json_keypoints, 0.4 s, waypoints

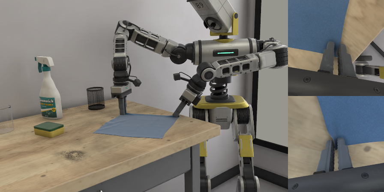R 342 -467 13, 1 0 -100, 98 -21 1, 8. L 391 -233 17, -12 -56 -82, -98 21 0, 9. Camera 1487 -209 336, -97 -14 -22, -13 99 -5
{"right": {"points": [340.7, -466.3, 133.3, 327.8, -463.5, 13.2, 355.5, -469.5, 13.4]}, "left": {"points": [405.4, -165.9, 115.1, 376.8, -230.0, 16.6, 405.3, -236.1, 16.6]}}

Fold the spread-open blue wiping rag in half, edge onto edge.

{"right": {"points": [345.9, -467.2, 129.3, 334.0, -465.0, 9.4, 356.9, -470.0, 9.3]}, "left": {"points": [409.7, -167.8, 114.1, 383.5, -231.1, 14.8, 407.2, -236.2, 14.7]}}
